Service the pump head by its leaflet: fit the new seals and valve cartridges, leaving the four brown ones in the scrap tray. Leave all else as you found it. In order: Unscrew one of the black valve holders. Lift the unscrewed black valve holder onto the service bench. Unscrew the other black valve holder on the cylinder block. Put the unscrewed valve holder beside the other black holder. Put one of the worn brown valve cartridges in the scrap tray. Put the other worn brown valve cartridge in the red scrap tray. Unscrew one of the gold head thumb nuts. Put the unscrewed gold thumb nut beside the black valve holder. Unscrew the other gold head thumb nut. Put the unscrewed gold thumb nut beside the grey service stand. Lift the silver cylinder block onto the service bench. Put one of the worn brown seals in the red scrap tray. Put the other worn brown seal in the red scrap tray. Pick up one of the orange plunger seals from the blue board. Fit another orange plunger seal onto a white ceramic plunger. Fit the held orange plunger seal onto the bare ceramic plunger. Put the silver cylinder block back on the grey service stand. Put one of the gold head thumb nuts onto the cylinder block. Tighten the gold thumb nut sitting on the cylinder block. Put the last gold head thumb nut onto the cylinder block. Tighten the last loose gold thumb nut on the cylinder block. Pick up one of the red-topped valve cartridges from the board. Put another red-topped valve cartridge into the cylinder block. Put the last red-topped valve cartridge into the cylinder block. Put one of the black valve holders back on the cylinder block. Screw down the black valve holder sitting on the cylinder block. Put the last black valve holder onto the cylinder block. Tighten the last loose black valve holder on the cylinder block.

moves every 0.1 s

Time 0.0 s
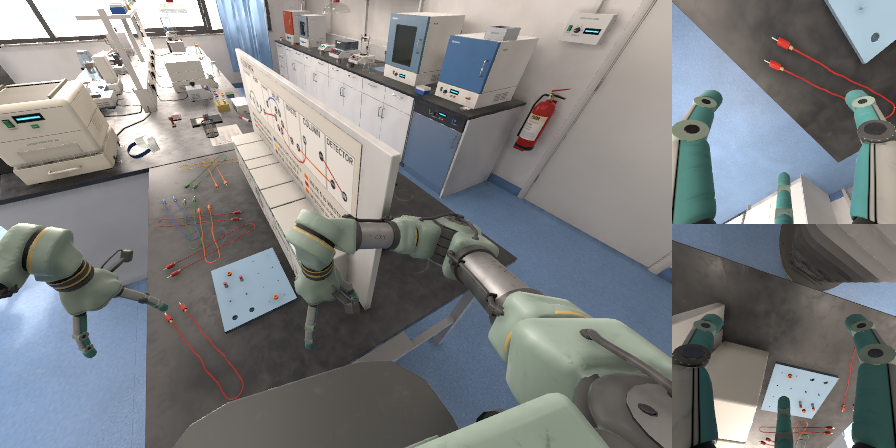C543 R492632318500600500404500473142t500418647i571541647m429541647e558591330 L376638315500600500596500527142t500582647i571459647m429459647e362572246 E484543

R501499499t500501500i499500500m501500500 L501498499t500499500i499500500m501500500
R505498499t500509500i492496500m508496500 L505497497t500491500i492505500m508505500
R511496498t500512500i490494500m510494500e510493502 L511495495t500488500i490506500m510506500
R523493497t500511500i491494500m509494500e523486503 L521492490t500489500i490506500m510506500
R535492496t500508499i491495499m509495499e535479503 L532490485t500492500i491505500m509505500
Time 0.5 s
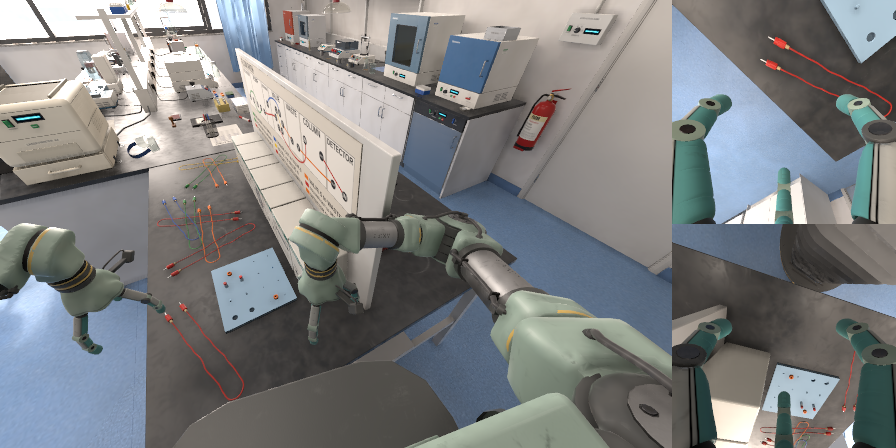C543 R494631317501600500404501473125t500430647i561535647m439535647e561589331 L379637314500600500596500527125t500571647i561465647m439465647e362572245 E484543

R550491495t500506500i491495500m509495500e551475500 L545488479t500494500i490506500m510506500
R562490495t500505500i491495500m509495500 L556488473t500495500i490506500m510506500
R566489495t500506500i490494500m510494500 L563487469t500495500i490505500m510505500
R564489495t500507500i490494500m510494500 L567486466t500493500i490506500m510506500
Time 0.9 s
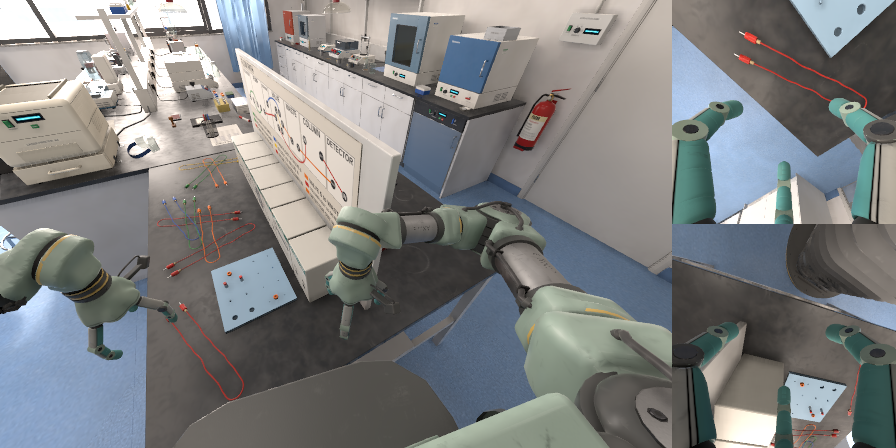C543 R511628316500600500404500473104t500437647i551529647m449529647e579582329 L394634307500600501596500527103t500564647i550471647m450471647e362572244 E484543

R555491496t500508500i490494500m510494500 L569485465t500492500i490506500m510506500
R546493495t500508500i490494500m510494500 L570484465t500492500i490506500m510506500
R532496496t500508500i490494500m510494500 L567485466t500492500i490506500m510506500
Rt500508500i490494500m510494500 L561486468t500491500i490506500m511506500
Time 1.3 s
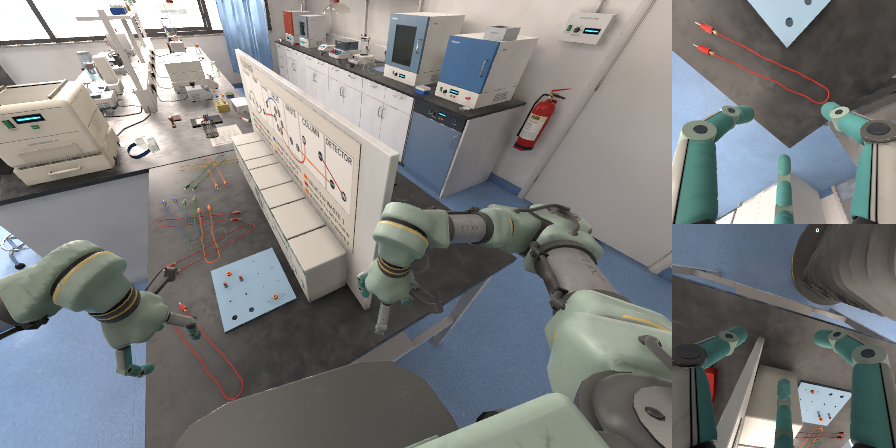C543 R526626315500600500404500473083t500445647i540523647m460523647e596579323 L413630297500600501596500527082t500555647i540477647m460477647e363573250 E484543

Rt500508500i489494500m511494500 L551489472t500491500i489506500m511506500
R502499499t500511500i489494500m511494500 L541492478t500489500i489506500m511506500
Rt500512500i495497500m505497500 L528494485t500488500i495503500m505503500
Rt500512500i495497500m505497500 Lt500488500i495503500m504503500
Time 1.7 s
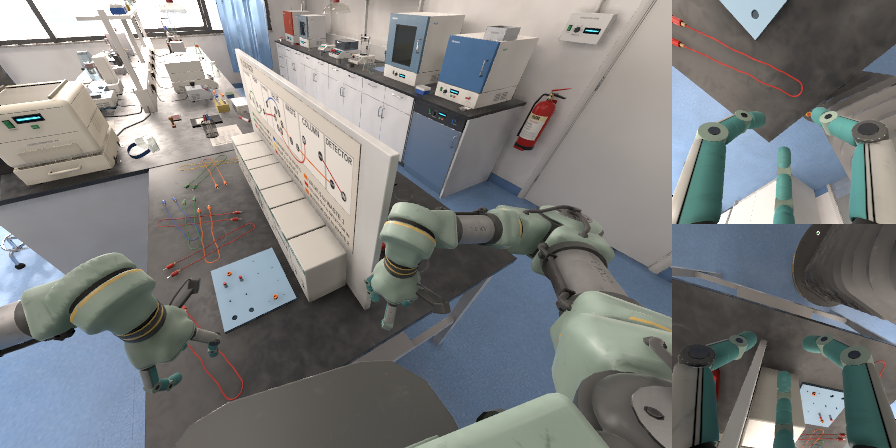C543 R529626315500600500404500473057t500456647i528516647m472516647e597578322 L430627289500600501596500527056t500543647i528484647m472484647e368576259 E484543

Rt500512500 L507498496t500487500
Rt500505498i491495497m509495497 Lt500494498i490506497m510505497
Rt500518494i475486488m525486488 Lt500483493i476514488m524514488
Rt500504499i495497498m505497498 L500499499t500498500i501499500m500499500
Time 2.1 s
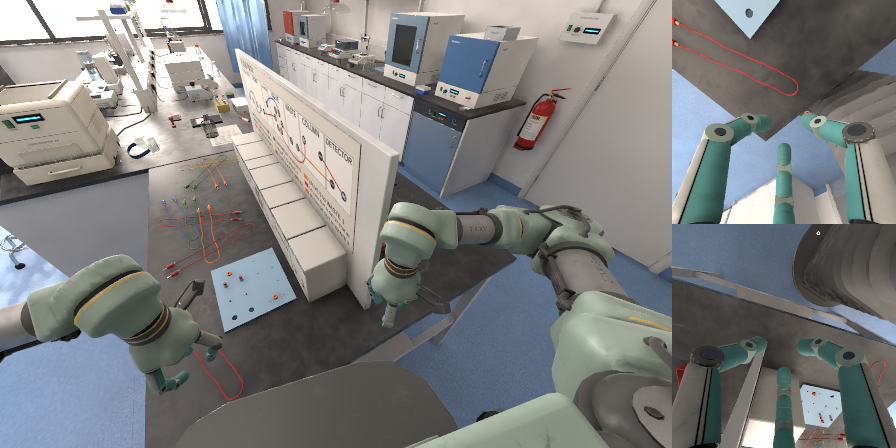C543 R529626315500600500404500473039t500469646i522513646m478513646e597578322 L433626288500600501596500527037t500530646i521488646m478487646e369576260 E484543

Rt500514496i487492494m513492494
Rt500494503i514508506m486508506
R501498499 L500498499m493496502
L501498498
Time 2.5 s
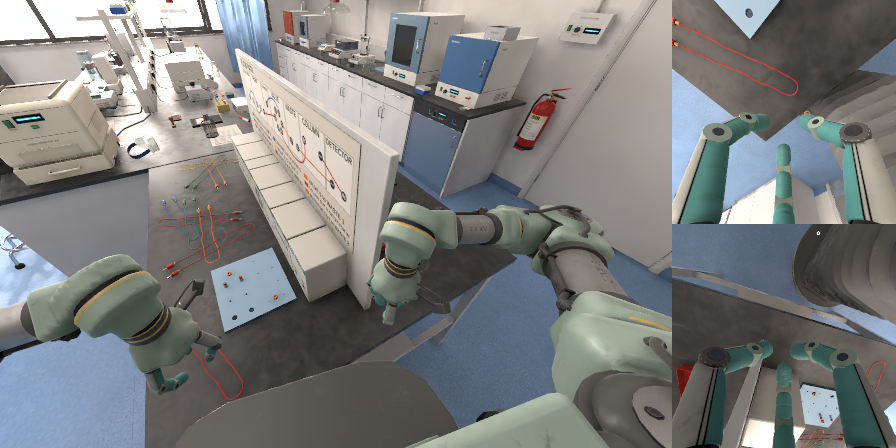C543 R529626315500600500404500473029t500474645i518511645m482511645e597578322 L433626288500600500596500527040t500528647i524486646m476486646e369576260 E484543

hold
R500498498 L501498498
hold
hold
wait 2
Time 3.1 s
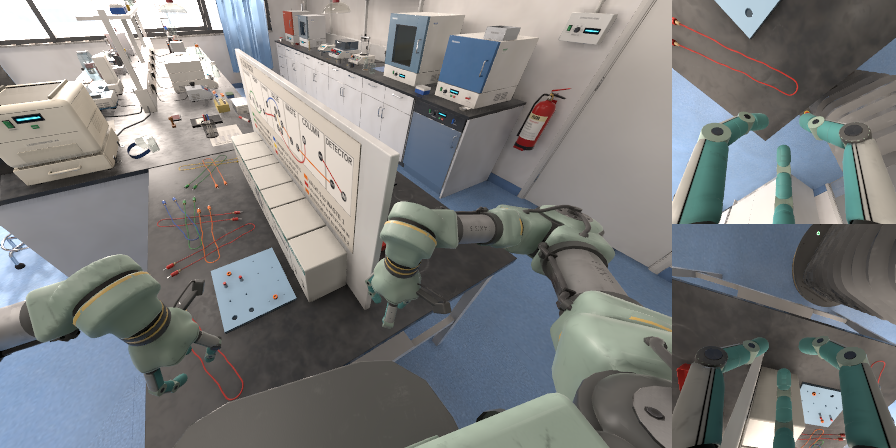C543 R529626315500600500404500473041t500471646i524514646m476514646e597578322 L433626288500600500596500527041t500529647i525486647m475485646e369576260 E484543

B500497501
B499492502
B498487504
B497482505
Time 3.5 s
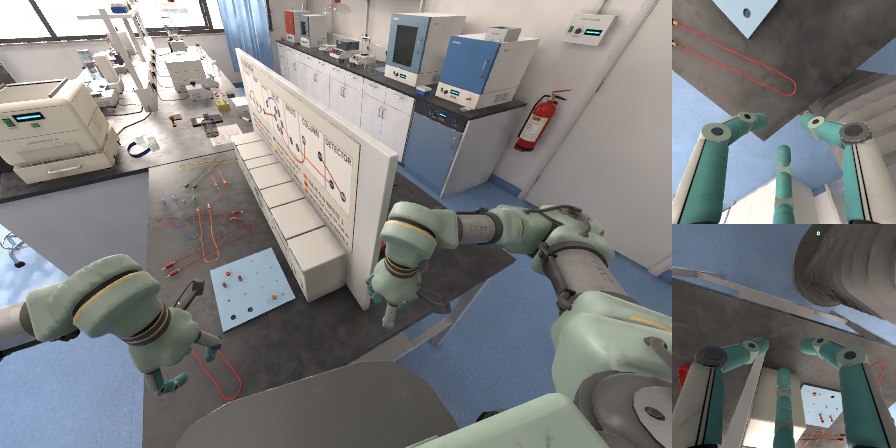C543 R529626315501600500404501473041t500471646i524514646m476514646e599578322 L433626288500600500596499527041t500529647i525486647m475485646e370576260 E484543

B497477507
B496472508
B496467510
B495462511
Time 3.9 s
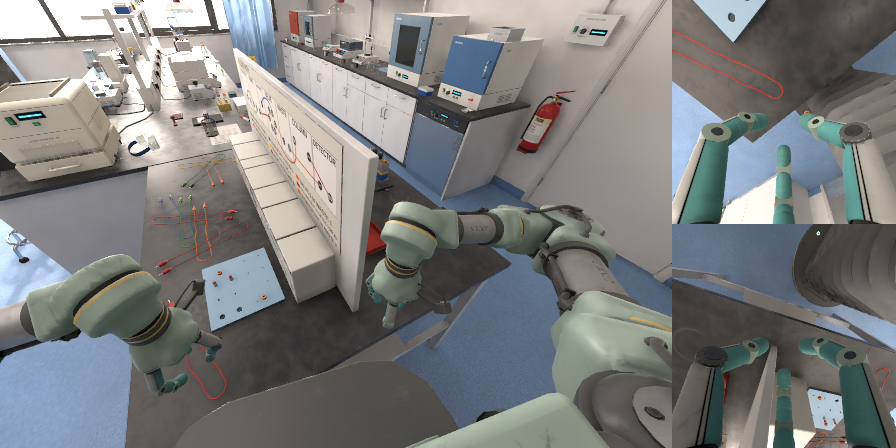C543 R529626315501600500404501473041t500471646i524514646m476514646e598578322 L433626288500600501596500527041t500529647i525486647m475485646e370576261 E484543

B495458512
B494454513
B494450515
B493447516
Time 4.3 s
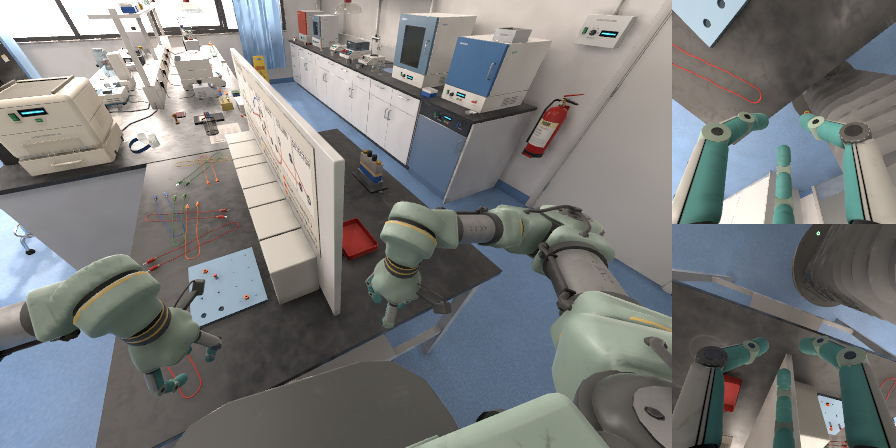C543 R529626315501600500404501473041t500471646i524514646m476514646e598578322 L433626288500600500596500527041t500529647i525486647m475485646e370576261 E484543

B493443516
B493440517
B493437518
B492435519
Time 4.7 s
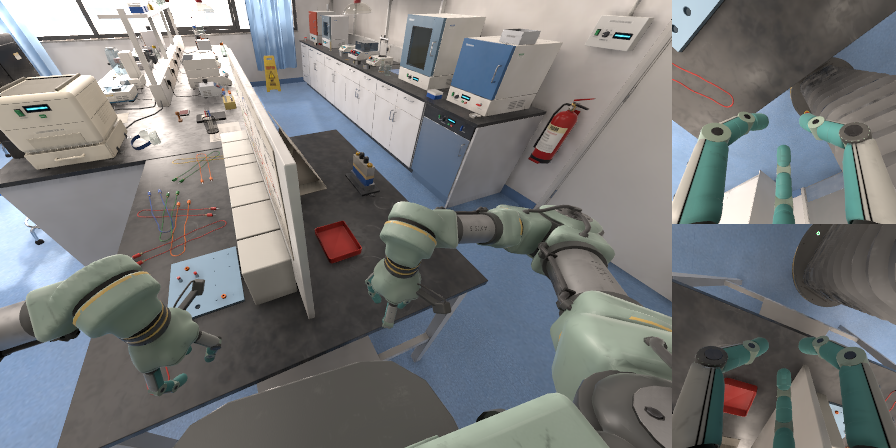C543 R529626315501600500404501473041t500471646i524514646m476514646e601578324 L433626288500600501596500527041t500529647i525486647m475485646e372576260 E484543

B492433520
B492432520
R501499499 B492430520
B491429521
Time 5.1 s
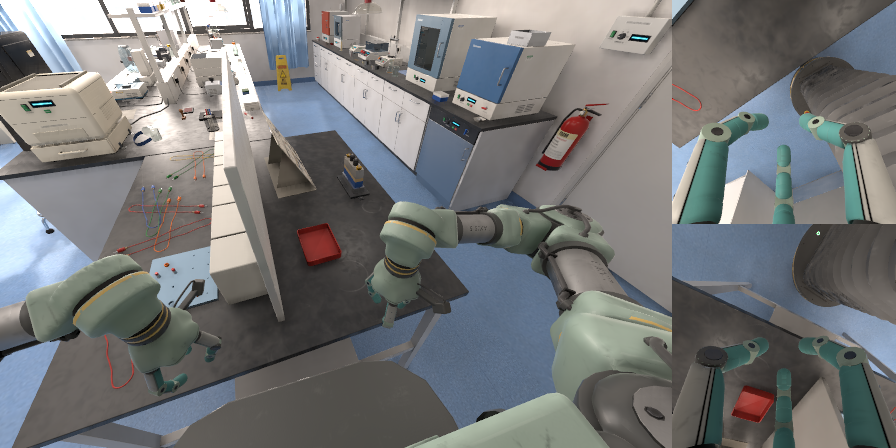C543 R529626315501600500404501473041t500471646i524514646m476514646e598578322 L433626288500600500596500527041t500529647i525486647m475485646e369576261 E484543

B491429521
B491429521
B492429520
B492429520
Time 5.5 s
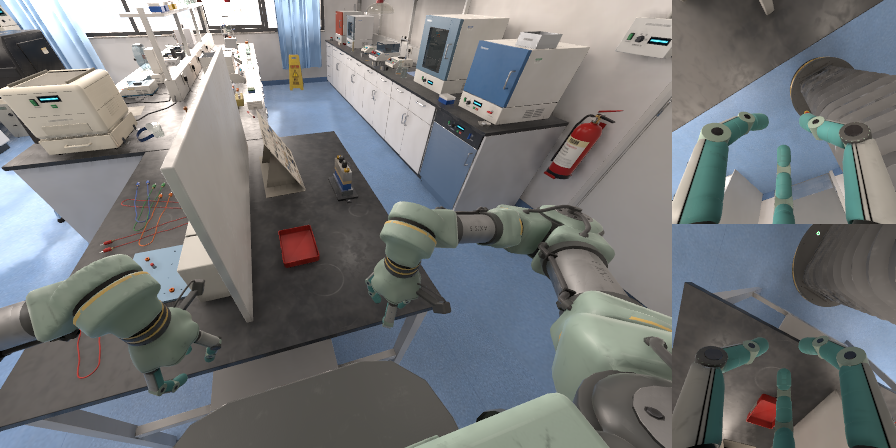C543 R529626315500600500404500473041t500471646i524514646m476514646e597578323 L433626288500600500596500527041t500529647i525486647m475485646e369576261 E484543

L500499500 B492430520
B492432520
B492434520
B492436519
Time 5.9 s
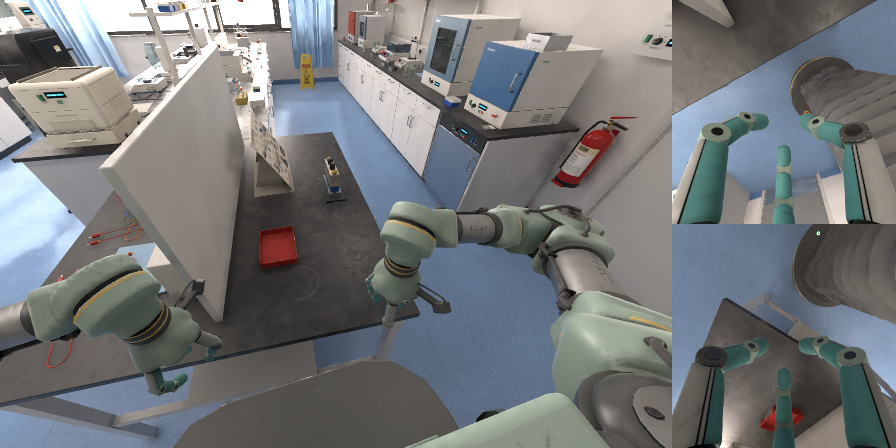C543 R529626315500600500404500473041t500471646i524514646m476514646e597578322 L432626288500600500596500527041t500529647i525486647m475485646e368576260 E484543

B492438518
B493441517
B493445516
B494448515
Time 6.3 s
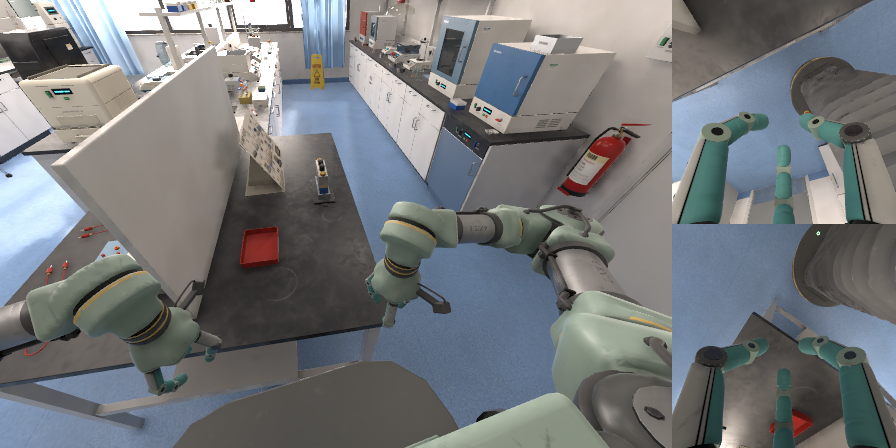C543 R528626315500600500404500473041t500471646i524514646m476514646e597578322 L432626288500600500596500527041t500529647i525486647m475485646e368576260 E484543

B494452514
B494456513
B495460512
B496464510
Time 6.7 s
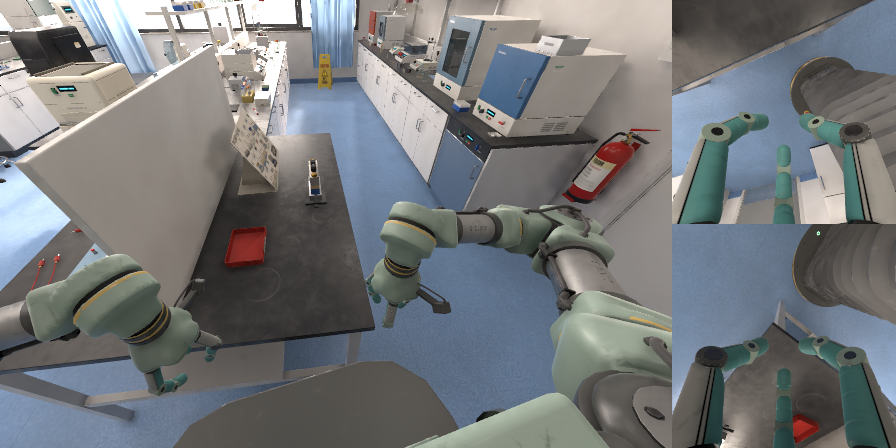C543 R528626315500600500404500473041t500471646i524514646m476514646e597578322 L432626288500600500596500527041t500529647i525486647m475485646e368576260 E484543

B496469509
B496474508
B497479506
B498485504
